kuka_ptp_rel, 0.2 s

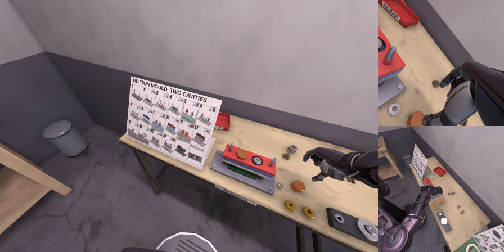R joints 104 70 -111 121 -115 51 -136, 476 -229 147, 0 0 -100, 96 29 0, 35, tips 13 6 105, 13 71 105, 5 36 62, -8 34 56, -17 33 50. Torso joints 675. Base. Camera 123 31 558, 63 30 -72, 43 -90 0

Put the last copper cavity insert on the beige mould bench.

PTP_REL {A1 3.20, A2 -5.16, A3 0.06, A4 3.39, A5 -0.56, A6 4.09, A7 8.17}
SET_torso({t1 1.4})
